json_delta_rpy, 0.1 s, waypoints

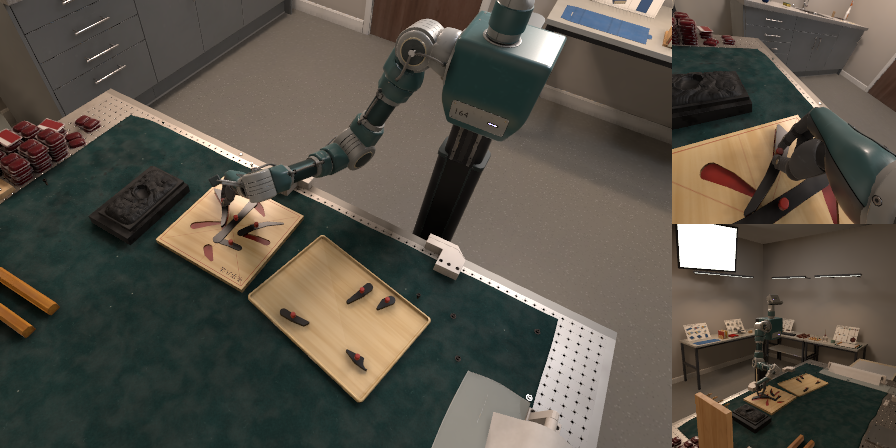R 414 -530 851, 24 -35 -91, -71 -70 8, 1, tips 16 35 125, 16 58 126, 6 44 67, -10 42 60, -22 41 54. Base. Camera 1005 107 1811, -56 -26 -78, -50 86 7

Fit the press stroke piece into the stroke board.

{"arm": {"position": {"x": -0.5, "y": -0.5, "z": -1.2}, "rotation": {"roll": -0.4, "pitch": 0.3, "yaw": 0.5}, "grip": 0.00, "thumb": {"thumb_x": 0.8, "thumb_y": 4.8, "thumb_z": -1.2}, "index": {"index_x": 0.3, "index_y": -4.9, "index_z": -1.4}, "middle": {"middle_x": 0.0, "middle_y": 0.0, "middle_z": 0.1}, "little": {"little_x": 0.3, "little_y": 0.0, "little_z": 0.1}}, "base": {"forward": -0.1, "left": -0.5, "turn_left": 0.0}}
